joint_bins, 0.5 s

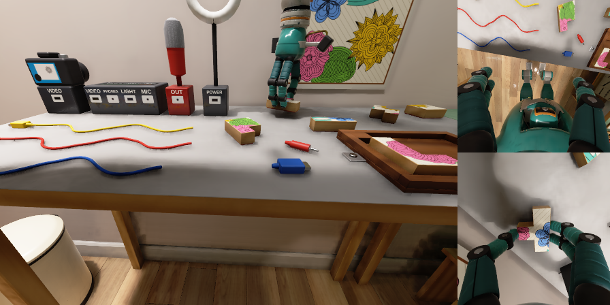R joints 107 48 -65 65 -96 94 82, 648 -180 819, 1 -1 -100, -74 67 -1, 46, tips 0 -32 145, 12 31 146, -12 31 146. L joints 130 52 -57 115 -63 105 8, 369 49 1020, 0 0 -100, 0 -100 0, 126, tips 0 75 145, 12 -74 147, -12 -74 147. Torso joints 355. Base. Camera 183 -6 906, 89 -6 -45, -7 -100 0

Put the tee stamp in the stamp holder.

135 133 130 133 133 137 71 63 128 128 128 128 128 128 128 128 128 128 128 128 128 128 128 128 255 128 128 128 128 128 128 128 128 128 128 128 128 128
